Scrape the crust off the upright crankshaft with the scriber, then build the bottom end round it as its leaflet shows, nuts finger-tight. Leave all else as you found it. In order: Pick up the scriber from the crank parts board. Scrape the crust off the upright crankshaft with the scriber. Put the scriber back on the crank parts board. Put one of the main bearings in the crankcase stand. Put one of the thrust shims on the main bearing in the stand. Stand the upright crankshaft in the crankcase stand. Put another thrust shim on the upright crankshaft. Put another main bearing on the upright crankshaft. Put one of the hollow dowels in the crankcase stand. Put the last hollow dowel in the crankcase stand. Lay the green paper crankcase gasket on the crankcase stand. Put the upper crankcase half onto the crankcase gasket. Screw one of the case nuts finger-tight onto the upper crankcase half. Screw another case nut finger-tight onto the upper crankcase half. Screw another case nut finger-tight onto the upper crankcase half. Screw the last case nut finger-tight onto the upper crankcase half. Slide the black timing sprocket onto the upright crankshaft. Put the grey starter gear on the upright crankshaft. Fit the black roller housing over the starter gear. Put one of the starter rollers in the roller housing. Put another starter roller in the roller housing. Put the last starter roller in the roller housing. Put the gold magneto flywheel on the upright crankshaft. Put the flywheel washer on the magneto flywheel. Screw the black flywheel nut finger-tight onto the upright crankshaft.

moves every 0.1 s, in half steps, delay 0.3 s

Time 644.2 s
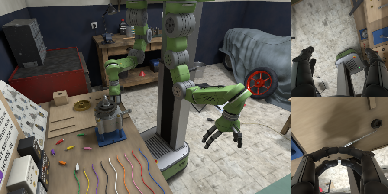C531 R453648473500600500495500600000t518493630i518504630m482511630r482488630e484592543 L585642384500600500400500497126t518574647i518426647m482426647r482574647e551607447

R484464465500520500500
R481442448500536500500
R483430440500548500500
R486418432500558500500
R492414431500562500500
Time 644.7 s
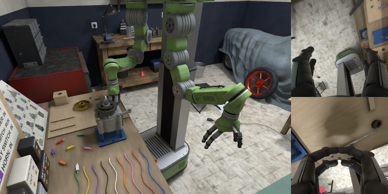C531 R451645469500600500501500600000t518493630i518504630m482511630r482488630e482591539 L585642384500600500400500497126t518574647i518426647m482426647r482574647e551607447

R496410432500566500500
R498410433498568500500
R498412431498568500500e482434430
R501416429500566500500e484424432
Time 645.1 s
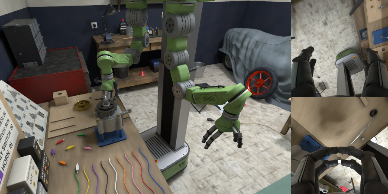C531 R448629455500600500540500592000t518493630i518504630m482511630r482488630e477584525 L585642384500600500400500497126t518574647i518426647m482426647r482574647e551607447

R501426429500560500500e486424432
R500444433500552500500e489436437 Le500500500
R499478449498536502500e492470456
R499510471498522502500e496504475
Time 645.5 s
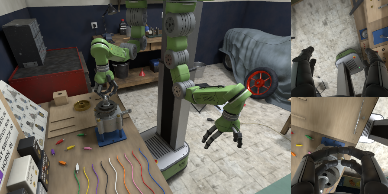C531 R448611440500600500578500562000t518493630i518504630m482511630r482488630e473571510 L585642384500600500400500497126t518574647i518426647m482426647r482574647e551607447

R500518490e498516491
Re500508498
R499500504498500500500
hold
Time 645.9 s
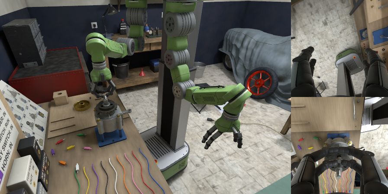C531 R448606429500600501593500538000t518493630i518504630m482511630r482488630e471564500 L585642384500600500400500497126t518574647i518426647m482426647r482574647e551607448

hold
R502500500
R504504501
R504508503
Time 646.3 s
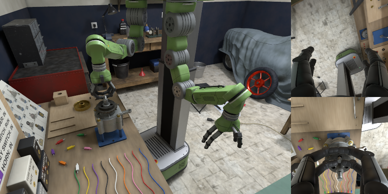C531 R448607429500600500593500537000t518493630i518504630m482511630r482488630e471564499 L585642384500600500400500497126t518574647i518426647m482426647r482574647e551607448

R501514504
R500516502
R500514502
R502508502
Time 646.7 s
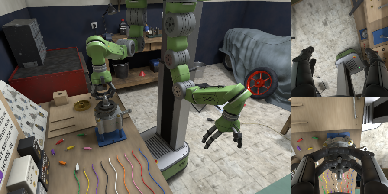C531 R448608428500600500593500537000t518493630i518504630m482511630r482488630e471565499 L585642384500600500400500497126t518574647i518426647m482426647r482574647e551607448

hold
hold
Ri500490493
Rt500502497i500495496m500492495r500508495
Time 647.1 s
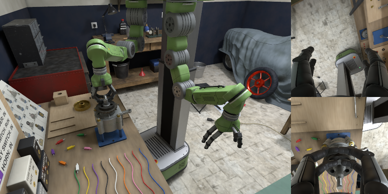C531 R448611428500600500593500537000t518493630i518504630m482511630r482488630e471567500 L585642384500600500400500497126t518574647i518426647m482426647r482574647e551607448

Rt500495500i500506499m500501498r500500498
Rt500490501i500513501m500507500r500494500
Rt500491502i500513502m500508501r500493501
Rt500494501
Rm500503501r500497501
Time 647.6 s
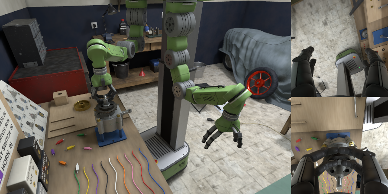C531 R448611428500600500593500537000t518490629i518506629m482511629r482488629e471567500 L585642384500600500400500497126t518574647i518426647m482426647r482574647e551607448

Ri500502500
R499498504
R499488504
R500478502
R502482502
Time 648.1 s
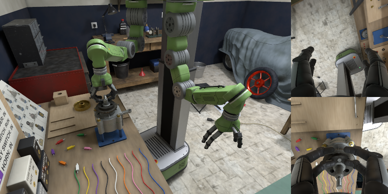C531 R448611428500600500593500537020t518482631i518517631m482518631r482482630e471567500 L585642384500600500400500497126t518574647i518426647m482426647r482574647e551607448

R501492504
hold
hold
R500490520500484500500t500499500i500501500m500501500
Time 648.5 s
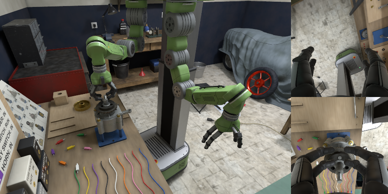C531 R448608428500600500593500537021t518482631i518518631m482518631r482482631e471566499 L585642384500600500400500497126t518574647i518426647m482426647r482574647e551607448

R503486541500468500500
R502498565500454500500
R501516582500444500500
R503530586500436500500
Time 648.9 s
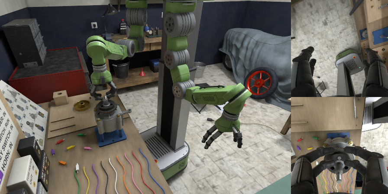C531 R448607429500600500591500541021t518482631i518518631m482519631r482481631e471565501 L585642384500600500400500497126t518574647i518426647m482426647r482574647e551607448

R503536582502434500500e516538568
R502542578502434500500e515550560
R503546574502434500500e515550560
R501548571502434500500e518542558
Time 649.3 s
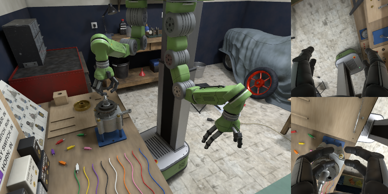C531 R448610444500600499570501572022t518481631i518519631m482519631r482481631e474568515 L585642384500600500400500497126t518574647i518426647m482426647r482574647e551607448

R502552569502434500500e518538558
R502554567502436498500
R502558565502436498500
R503566562500434500500
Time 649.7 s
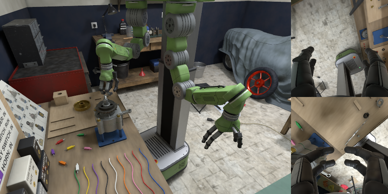C531 R449619459499600499529501596022t518481631i518519631m482519631r482481631e478578528 L585642384500600500400500497126t518574647i518426647m482426647r482574647e551607447

R502574557500436500500
R501578549500442500500
R501576537500450500500
R500564522500466502500
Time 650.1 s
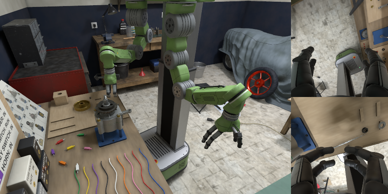C531 R449631472500600500482500598022t518481631i518519631m482519631r482481631e482583540 L585642384500600500400500497126t518574647i518426647m482426647r482574647e551607447

R500548510500480502500
R501526504500490500500
R500510502
R500500502
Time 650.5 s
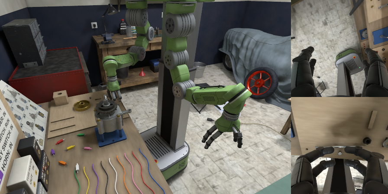C531 R449646480500600500449500586022t518481631i518519631m482519631r482481631e486588547 L585642384500600500400500497126t518574647i518426647m482426647r482574647e551607447

hold
R500500502
R500512500
R502524500
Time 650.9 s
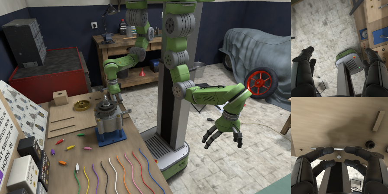C531 R449650480500600500445500583022t518481631i518519631m482519631r482481631e486589548 L585642384500600500400500497126t518574647i518426647m482426647r482574647e551607447

R502528500
R500520500
R500510502
hold
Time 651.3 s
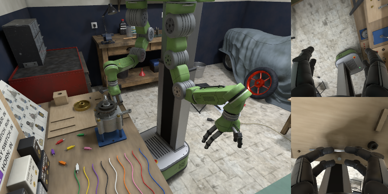C531 R450653480500600500445500584022t518481631i518519631m482519631r482481631e486590548 L585642384500600500400500497126t518574647i518426647m482426647r482574647e551607447

hold
R500500502
Rt500503500i500497500m500497500r500503500
Rt500505500i500495500m500495500r500505500
Rt500505500i500495500m500495500r500505500
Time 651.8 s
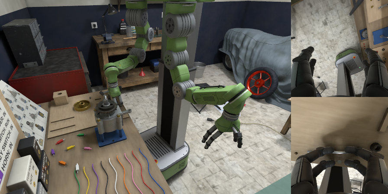C531 R450655480500600500445500584022t518481631i518519631m482519631r482481631e486591548 L585642384500600500400500497126t518574647i518426647m482426647r482574647e551607447

Rt500504500i500495500m500495500r500505500
Rt500503500i500495500m500495500r500505500
Rt500503500i500495500m500495500r500505500
Rt500503500i500495500m500497500r500501500
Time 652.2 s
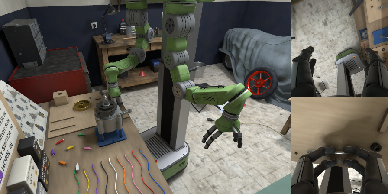C531 R450655480500600500445500584013t518486631i518514631m482515631r482486631e486591548 L585642384500600500400500497126t518574647i518426647m482426647r482574647e551607447

Rt500504500i500495500m500500499
Rt500504500i500495500r500500499
Rt500504500
Rt500504500
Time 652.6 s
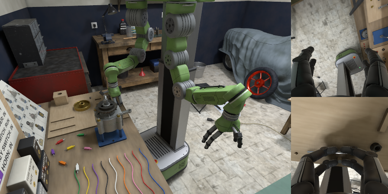C531 R450655480500600500445500584003t519490631i518509631m482512632r482488632e486591548 L585642384500600500400500497126t518574647i518426647m482426647r482574647e551607447

Rt500501498i500497497m500496498r500504498
Rt500502497i500494496m500494497r500506497
Ri500493496m500493497r500507497
Rt500503498m500493497r500507497
Rt500504498i500493497m500492497r500508497
Ri500493496m500491496r500509496
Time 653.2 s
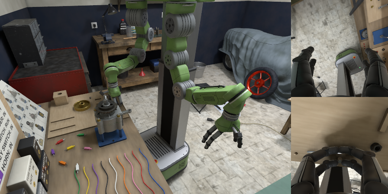C531 R450655480500600500445500584000t519493630i518505630m482512630r482489630e486591548 L585642384500600500400500497126t518574647i518426647m482426647r482574647e551607447

R500490502t500505497i500492495r500509495
R500480502i500491495m500490495r500510495
R500468502t500506496i500491494m500489494r500511494
R500464502i500490494m500488494r500512493
R500474502t500507496i500489493m500488493r500513492
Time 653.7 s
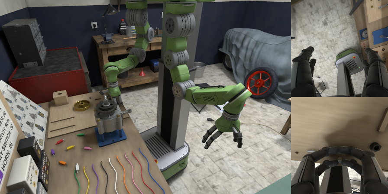C531 R450654480500600500445500584000t519493630i518504630m482511631r482489631e486591548 L585642384500600500400500497126t518574647i518426647m482426647r482574647e551607447

Rt500507495m500487492
R500498502
hold
R498498500
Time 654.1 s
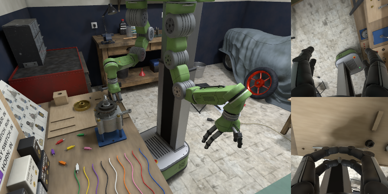C531 R450648480500600500445500584000t519493630i518504630m482511631r482489631e486589548 L585642384500600500400500497126t518574647i518426647m482426647r482574647e551607447

R493484484500498500500
R486468467500496500500
R479452447500494500500
R475442436500494500500
R475434428498492500500
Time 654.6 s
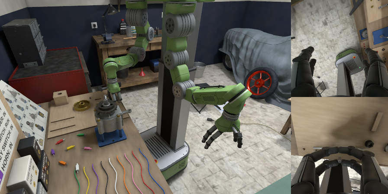C531 R449647478500600500445500583000t519493630i518504630m482511631r482489631e485589546 L585642384500600500400500497126t518574647i518426647m482426647r482574647e551607447

R473430426498490500500
R475428426500488500500
R477426427500488500500
R479426427498488500500
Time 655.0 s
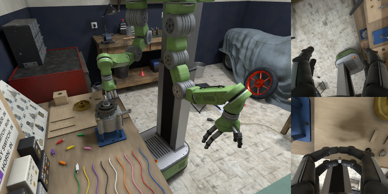C531 R444636465500600500441500581000t519493630i518504630m482511631r482489631e479584534 L585642384500600500400500497126t518574647i518426647m482426647r482574647e551607447

R479428425498488502500
R482428423498488502500
R486430422498488500500
R490432419498488500500
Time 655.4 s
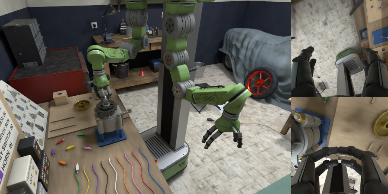C531 R439621449501600500434500575000t519493630i518504630m482511631r482489631e471574518 L585642384500600500400500497126t518574647i518426647m482426647r482574647e551607447

R495436418498488502500
R506446414498488502500
R518464412498488502500
R534496423498492502500
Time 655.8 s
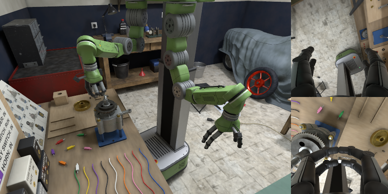C531 R436607432501600501428500569000t519493630i518504630m482511631r482489631e466561501 L585642384500600500400500497126t518574647i518426647m482426647r482574647e551607447

R545524441496494499500
R538538468
R525536486
R513524498
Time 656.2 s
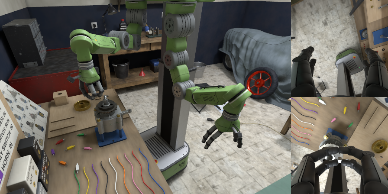C531 R439600414500600501423499563000t519493630i518504630m482511631r482489631e464551486 L585642384500600500400500497126t518574647i518426647m482426647r482574647e551607447

hold
hold
hold
R502500502
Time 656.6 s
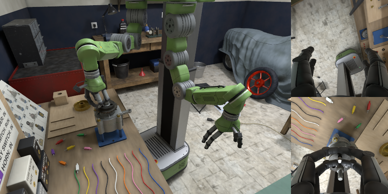C531 R445607409500600500422500562000t519493630i518504630m482511631r482489631e467554483 L585642384500600500400500497126t518574647i518426647m482426647r482574647e551607448

R501504504
R501510504
R501514504
R501516504
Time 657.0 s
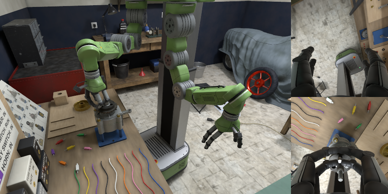C531 R445607409500600500422500562000t519493630i518504630m482511631r482489631e467555483 L585642384500600500400500497126t518574647i518426647m482426647r482574647e551607447

R501518504r500514492
R501516504r500513493
hold
hold
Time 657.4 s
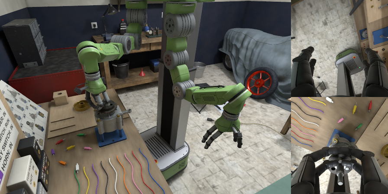C531 R445609409500600499422501562000t519493630i518504630m482512631r482490630e467556483 L585642384500600500400500497126t518574647i518426647m482426647r482574647e551607448

hold
hold
hold
R502500502t500503497i500495495m500491494r500508495
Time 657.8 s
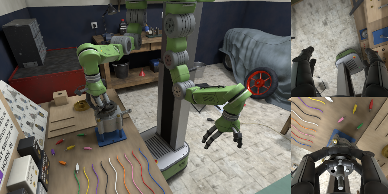C531 R445611409500600500422500562000t519493630i518504630m482512631r482490630e467557483 L585642384500600500400500497126t518574647i518426647m482426647r482574647e551607447

Rt500495500i500505499m500499498r500499498
Rt500490501i500513501m500505500r500493500
Rt500490501i500513501m500506500r500492500
Ri500509501m500507501r500493501
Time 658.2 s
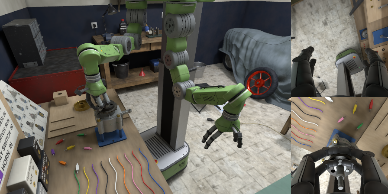C531 R445611409500600500422500562000t519493629i518504629m482512631r482490630e467557483 L585642384500600500400500497126t518574647i518426647m482426647r482574647e551607447

Rm500506501
Rr500499500
R499498504m500503501
R499488504
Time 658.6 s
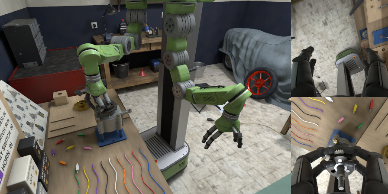C531 R445611409500600500422500562019t519482630i518517630m482517630r482482630e467557483 L585642384500600500400500497126t518574647i518426647m482426647r482574647e551607447

R499478504
R502480502m500499500
Rm500498500
hold
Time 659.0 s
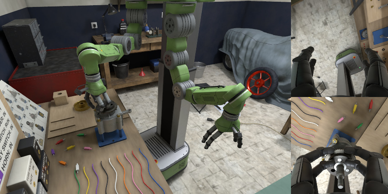C531 R445610409500600500422500562020t519482630i518518630m482520631r482482630e467557483 L585642384500600500400500497126t518574647i518426647m482426647r482574647e551607447

hold
R477494512t500499500i500502500r500499500
R455490522
R437492543i500501500
R434498561500502500500
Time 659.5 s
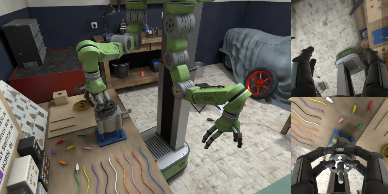C531 R445608409500600500422500562020t519482630i518518630m482519631r482482630e467556483 L585642384500600500400500497126t518574647i518426647m482426647r482574647e551607447

R439508580500506500500
R449516592500508502500
R460526598502508500500
R467532600502510500500
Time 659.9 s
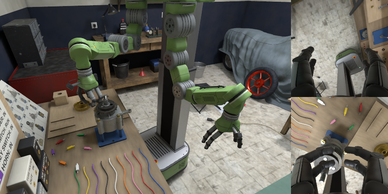C531 R434607417500600499422501563023t519481630i518519630m482519631r482481630e462557488 L585642384500600500400500497126t518574647i518426647m482426647r482574647e551607448

R472536599502510500500
R476540599502510500500
R478542600502510498500
R478542600502512498500
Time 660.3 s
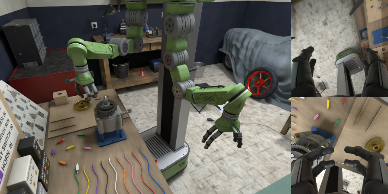C531 R424612436500600499426501567023t519481630i518519630m482519631r482481630e461565503 L585642384500600500400500497126t518574647i518426647m482426647r482574647e551607447

R478544598502512500500
R478546598502510500500
R478548598502510500500
R476548595502510500500
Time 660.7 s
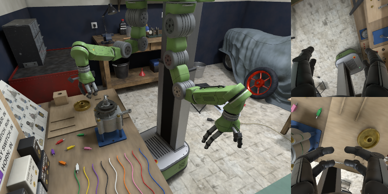C531 R419620456500600499432501573023t519481630i518519630m482519631r482481630e464573518 L585642384500600500400500497126t518574647i518426647m482426647r482574647e551607447

R476550595502510500500
R475550593502510500500
R473550593502508500500
R471550590500508500500
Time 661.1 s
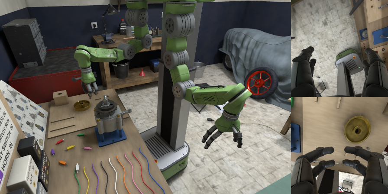C531 R414630476500600499437500578023t519481630i518519630m482519631r482481630e468579531 L585642384500600500400500497126t518574647i518426647m482426647r482574647e552607447

R470548584500508500500
R474546577502506500500
R477538557e504504513
R485530538502502502500
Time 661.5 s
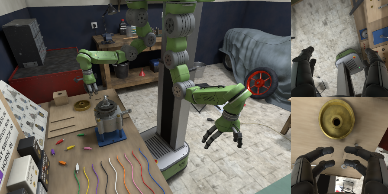C531 R408641495500600499442501582023t519481630i518519630m482519631r482481630e472584539 L585642384500600500400500497126t518574647i518426647m482426647r482574647e552607447

R492516519
R499506508
R502500502500500500500
hold
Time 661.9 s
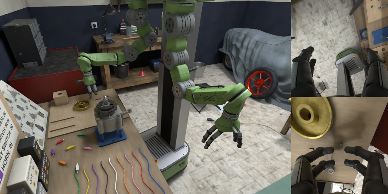C531 R404649507500600500445500583023t519481630i518519630m482519631r482481630e472586542 L585642384500600500400500497126t518574647i518426647m482426647r482574647e551607447

R500500502
R502512502
R501524504
R502526502
R500520502
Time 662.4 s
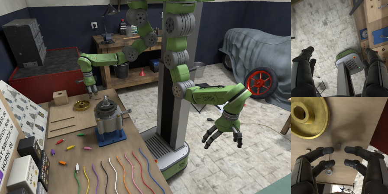C531 R403650508500600500445500584023t519481630i518519630m482519631r482481630e472586542 L585642384500600500400500497126t518574647i518426647m482426647r482574647e551607447

R502512502
hold
hold
hold
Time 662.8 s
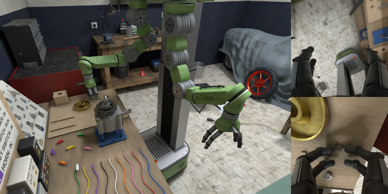C531 R404655508500600500445500584023t519481630i518519630m482519631r482481630e472588542 L585642384500600500400500497126t518574647i518426647m482426647r482574647e551607447

Rt500503500i500497500m500497500r500502500
Rt500505500i500495500m500495500r500505500
Rt500505500m500495500
Ri500495500m500495500r500505500
